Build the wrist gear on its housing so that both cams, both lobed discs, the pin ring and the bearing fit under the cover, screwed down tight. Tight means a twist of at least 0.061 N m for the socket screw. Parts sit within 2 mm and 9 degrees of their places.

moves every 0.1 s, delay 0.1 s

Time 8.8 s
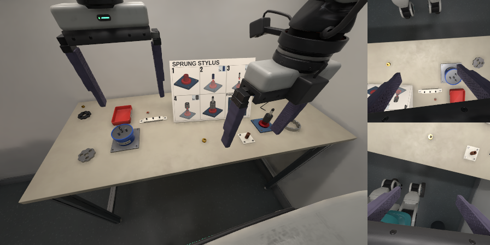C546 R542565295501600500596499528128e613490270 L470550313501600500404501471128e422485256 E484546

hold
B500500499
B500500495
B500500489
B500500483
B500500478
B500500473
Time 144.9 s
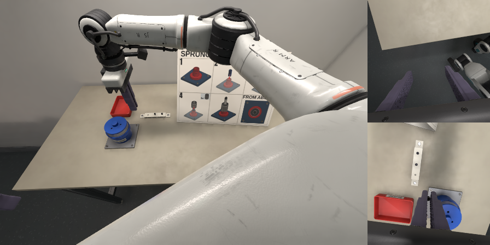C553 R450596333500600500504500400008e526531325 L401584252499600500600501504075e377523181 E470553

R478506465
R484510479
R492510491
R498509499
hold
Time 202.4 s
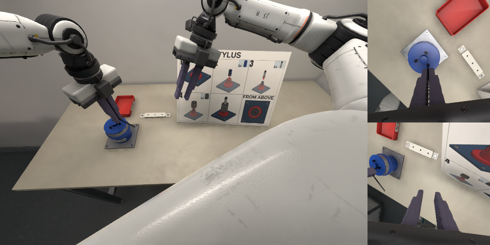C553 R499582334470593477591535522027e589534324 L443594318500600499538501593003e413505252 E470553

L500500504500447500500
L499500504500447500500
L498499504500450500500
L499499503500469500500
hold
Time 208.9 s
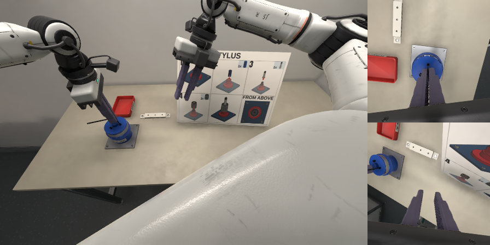C553 R499582334470593477591535522027e589534324 L438595318499600500540501408003e406517252 E470553

L504500497500447500500e502492498
L505501498500447500500e504492499
L504501499500446500500e505492500
L504500499500446500500
L505499499500447500500
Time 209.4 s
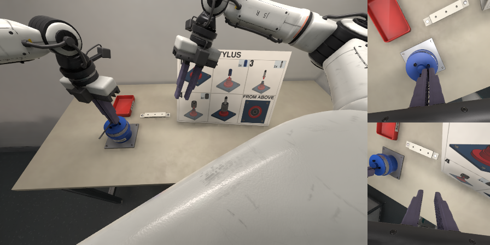C554 R499581334470593477591535522027e589534324 L440595317499600500599501486003e408512251 E470553

L505500500500447500500
L505500502500447500500
L504500503500447501500
L503499503500447501500e511489503
L502499504500447500500e511489502
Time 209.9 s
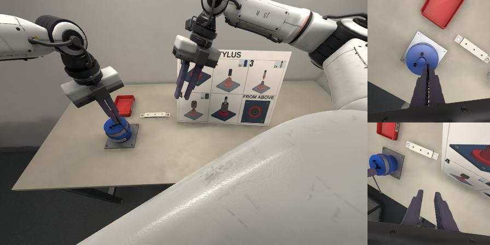C553 R499581334470593477591535522027e589534324 L443595318499600499564501577003e411508252 E470553

L501499504500446500500e511491502
L500500504500446500500e511493503
L499500505500447500500e511493503
L499500505500447500500
L498500505500451500500
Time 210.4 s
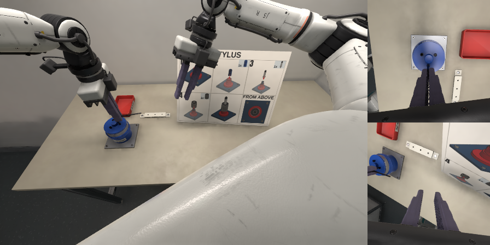C553 R499581334470593477591535522027e589534324 L442594320500600499468501595003e417503253 E470553

L499500502500470500500
L499500501500489500500
L500500500
hold
hold
hold
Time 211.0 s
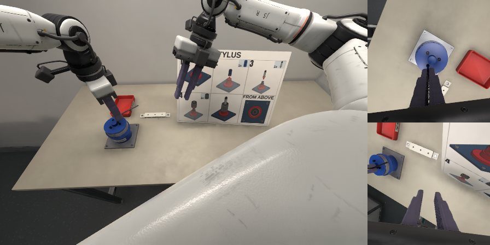C553 R499581334470593477591535522027e589534324 L442595321501600499435501576003e420501254 E470553

L500502499
L500504499
L500504500
L499502500
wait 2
L501502499
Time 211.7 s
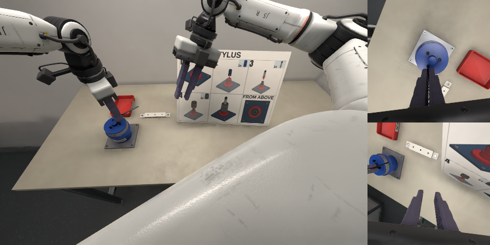C553 R499581334470593477591535522027e589534324 L442596321501600499435501576003e420502254 E470553

hold
L502502499500501500500
L502502500
L501502501
L500502501500502500500
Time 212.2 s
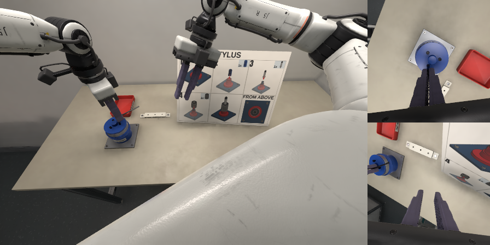C553 R499582334470593477591535522027e589534324 L442596321500600499436501577003e420501254 E470553

L500501500500504500500
L499501499500508500500
L500501497500525500500
L501501495500543500500
L500501494500551500500
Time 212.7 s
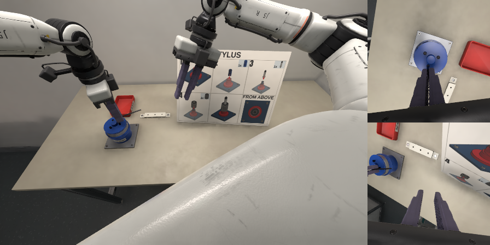C554 R499581334470593477591535522027e589534324 L443596321500600499461501592003e419503254 E470553

L500501495499553500500
L499502495499553500500
L498502496499553500500
L497502497500553499500
L496501497500553499500e491507497
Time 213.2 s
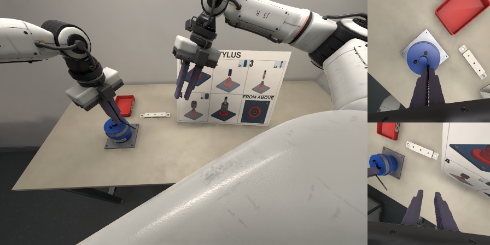C553 R499581334470593477591535522027e589534324 L443596318499600499557501582003e413507253 E470553

L495501498500553500500
L495501498500553501500
L495502499500553500500
L495502499500553500500
L496502500500553500500
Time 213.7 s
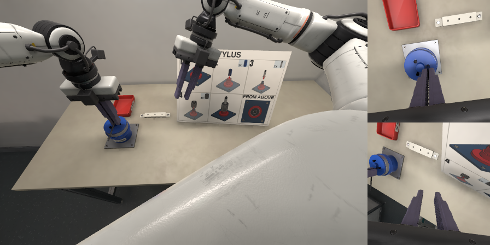C553 R499581334470593477591535522027e589534324 L440596317499600500600501495003e408511251 E470553

L497502501499553500500
L497502503499553500500e500507503
L498502503500553500500
L498502504500553500500
L499502505500554500500
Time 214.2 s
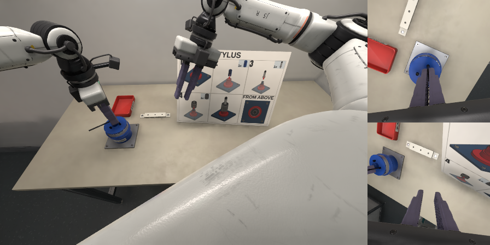C553 R499582334470593477591535522027e589534324 L438597318500600501549501413003e406516251 E470553

L500502505500554500500
L501502505500553500500
L502502505500553500500
L502503504500553500500e503504504
L503502504500553500500
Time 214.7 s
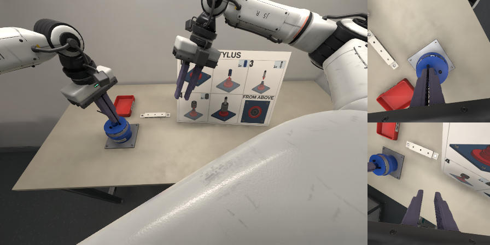C553 R499582334470593477591535522027e589534324 L438597320501600501451501413003e406521253 E470553

L504502503500553500500
L504502502500553500500
L504502501500550500500
L503502500500531500500
L501502500500511500500
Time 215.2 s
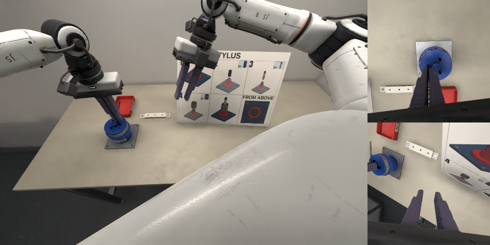C553 R499582334470593477591535522027e589534324 L440597322501600500401501484003e407524254 E470553

hold
hold
L500499500500496500500
L499496500500490500500
L498494499500473500500
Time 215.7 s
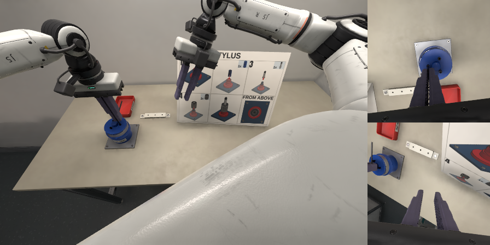C554 R499582334470593477591535522027e589534324 L440597322501600500401501490003e407524254 E470553

L496495499500456500500
L496499498500449500500e499492497
L496500497500447500500
L497499497500447500500
L498499496500447500500
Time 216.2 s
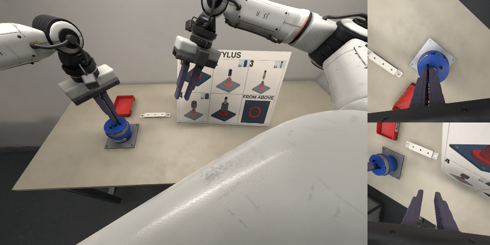C554 R499582334470593477591535522027e589534324 L438595320500600501443501418003e407520253 E470553

L499500496500446500500
L500501496500446500500
L501500496500447500500e500491497
L502500496500447500500e501489497
L503500496500447500500e501491498
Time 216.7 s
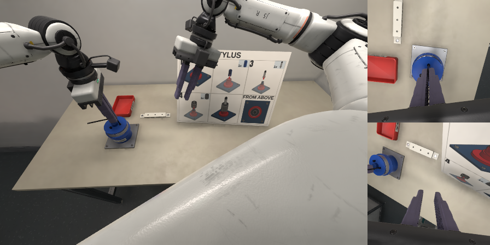C554 R499582334470593477591535522027e589534324 L438595318499600501540501408003e406517252 E470553

L503499497500447500500e502491498
L503499497500447500500
L504500498500447500500
L505500499500447500500
L505501500500447500500
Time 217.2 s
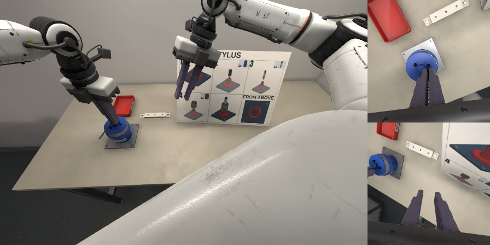C553 R499582334470593477591535522027e589534324 L440595317499600500599501486003e407512251 E470553

L505501501500446500500e508490501
L504500501500446500500e509489502
L503499502500447500500e509490502
L502500503500447500500
L502500504500447500500
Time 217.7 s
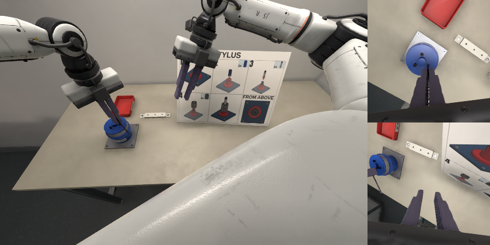C553 R499582334470593477591535522027e589534324 L442595318500600499564501577003e411507252 E470553

L501500504500447500500
L500500504500447500500
L499499505500447500500
L499499504500447500500
L499499503499450500500
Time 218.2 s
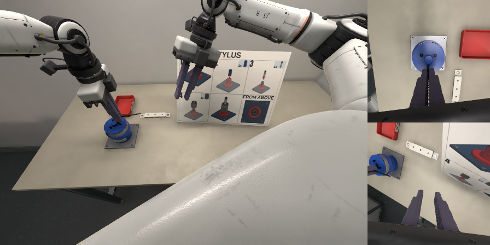C553 R499582334470593477591535522027e589534324 L442595320501600499468501595003e417503253 E470553

L500499502500469500500
L500500500500490500500
hold
hold
L500503500
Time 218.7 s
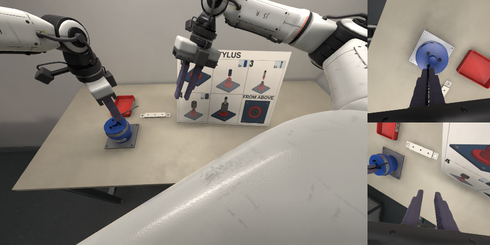C553 R499582334470593477591535522027e589534324 L442595321501600499436501577003e419501254 E470553

L501505500
L501504500
L501502499
L501503499500500500500
L501503500
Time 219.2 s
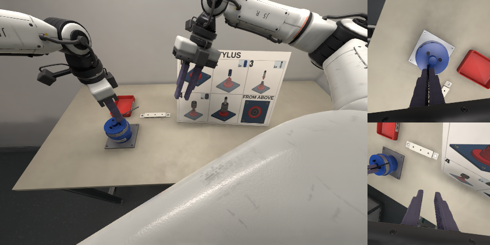C553 R499582334470593477591535522027e589534324 L442596321501600500436501577003e419502254 E470553

L501503501
L500503501
L499503501
hold
L499503500500501500500
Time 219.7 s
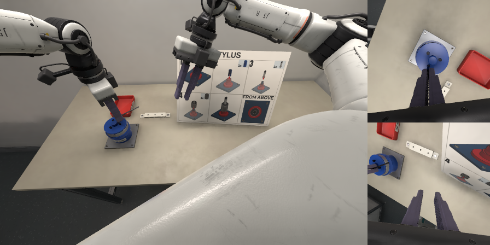C553 R499582334470593477591535522027e589534324 L442596321501600499436501577003e420502255 E470553

L499503499500502500500
L500504499500503500500
L500504499500508500500
L501505498500527500500
L502505497500546500500
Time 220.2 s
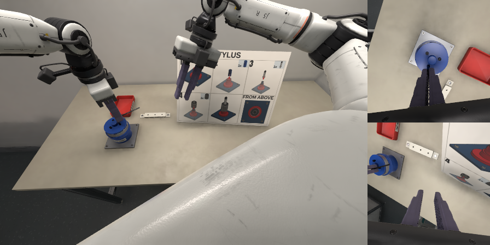C553 R499582334470593477591535522027e589534324 L442596321500600499445501584003e419502254 E470553

L501505496500555499500e490508498
L500506495500557499500
L499506495500557499500
L498506495499557500500
L497506495499557500500
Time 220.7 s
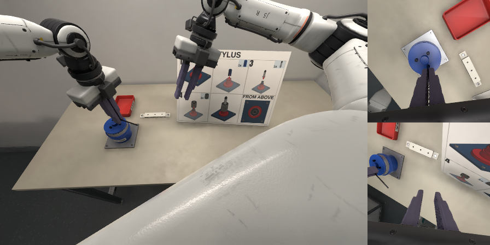C553 R499581334470593477591535522027e589534324 L442596319499600500543500590003e414505253 E470553

L497506495499557499500
L497506496499557499500
L497506497499557500500e493510500
L496506499498557500500e495510501
L496506500498557500500
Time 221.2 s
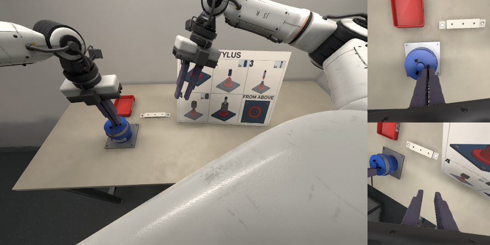C553 R499582334470593477591535522027e589534324 L441596317498600501600502505003e408510251 E470553

L495506500499557500500
L495506501499557500500
L496506502499557500500
L497507502499557500500
L498506503499557500500
